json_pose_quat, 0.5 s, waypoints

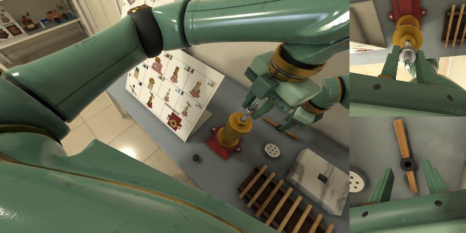R 562 -280 46, 0 0 -100, 96 -29 0, 50. L 384 -69 266, 0 0 -100, -65 -76 -1, 27. Base. Camera 132 28 549, 46 21 -86, 42 -91 0
{"right": {"position": [0.562, -0.280, 0.046], "rotation": [0.001, -0.802, -0.597, 0.000], "gripper": 0.050}, "left": {"position": [0.384, -0.069, 0.266], "rotation": [0.002, -0.937, 0.349, -0.002], "gripper": 0.027}, "base": [0.000, 0.000, 0.000]}

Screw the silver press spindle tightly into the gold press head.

{"right": {"position": [0.562, -0.279, 0.046]}, "left": {"position": [0.382, -0.069, 0.265], "rotation": [-0.003, -0.619, 0.785, 0.000], "gripper": 0.019}}
